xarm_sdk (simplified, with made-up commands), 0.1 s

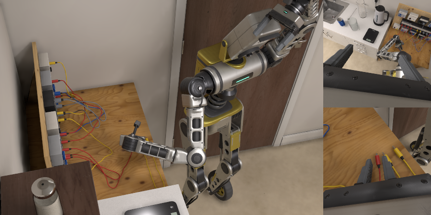R -68 -443 50, -57 43 -70, 60 80 1, 24. L 273 -103 735, 4 -75 -67, -99 6 -12, 110. Base. Camera 1101 -1117 1646, -57 40 -71, 54 84 5
right.set_servo_cartesian([-68.1, -442.7, 50.4, 179.5, -45.6, 143.6])
right.set_gripper_position(188)
left.set_servo_cartesian([273.4, -103.3, 734.7, -169.7, -47.4, -101.0])
left.set_gripper_position(850)
base.move(0.0, 0.0, 0.0)

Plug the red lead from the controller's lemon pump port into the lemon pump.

right.set_servo_cartesian([-72.1, -441.7, 47.4, 180.2, -45.5, 143.1])
left.set_servo_cartesian([273.3, -103.4, 734.7, -169.6, -47.4, -101.1])
